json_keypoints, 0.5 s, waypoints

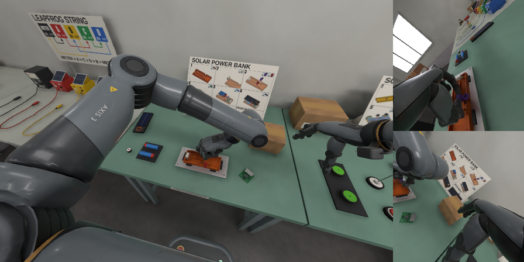R 436 -271 183, 0 0 -100, 94 34 0, 96, tips 17 -13 122, 29 106 123, 6 107 125, -18 107 121. L 443 41 38, -15 10 -98, 27 -95 -14, 1, tips 16 -33 107, 25 -56 109, 6 -45 64, -14 -43 56. Base. Camera 127 16 533, 66 14 -74, 21 -98 0
{"right": {"points": [436.0, -270.6, 303.1, 381.7, -290.3, 182.9, 490.7, -250.7, 183.2], "thumb": [16.9, -12.6, 122.0], "index": [29.1, 106.0, 123.5], "middle": [5.6, 106.9, 124.6], "ring": [-18.0, 106.8, 121.1]}, "left": {"points": [460.5, 29.0, 155.7, 445.7, 31.4, 36.2, 440.1, 51.2, 39.1], "thumb": [16.4, -32.9, 107.3], "index": [24.7, -55.7, 109.0], "middle": [5.6, -44.7, 63.8], "ring": [-13.6, -43.0, 56.1]}, "base": [0.0, 0.0, 0.000]}

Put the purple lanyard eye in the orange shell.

{"right": {"points": [436.2, -270.1, 302.9, 381.8, -289.8, 182.8, 490.8, -250.3, 183.0], "thumb": [16.8, -12.6, 122.0]}, "left": {"points": [460.9, 29.7, 152.8, 446.0, 32.6, 33.3, 440.8, 52.0, 36.1], "thumb": [18.1, -36.6, 105.2], "index": [24.8, -51.6, 106.4], "middle": [5.6, -44.2, 64.4], "ring": [-13.4, -42.5, 56.4]}}
